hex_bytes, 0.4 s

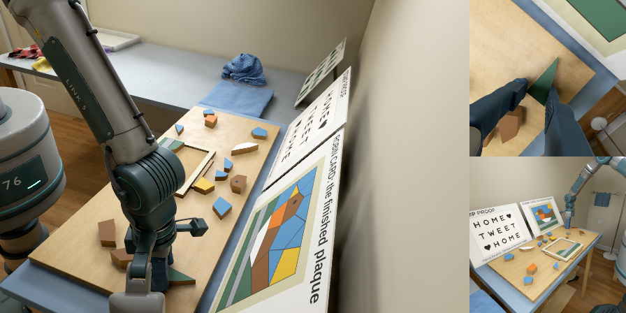R -92 522 318, 0 100 0, 3 0 -100, 36. Camera 554, 5 58 81, 100 -9 0

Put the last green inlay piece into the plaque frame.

8088017B3800800800A36
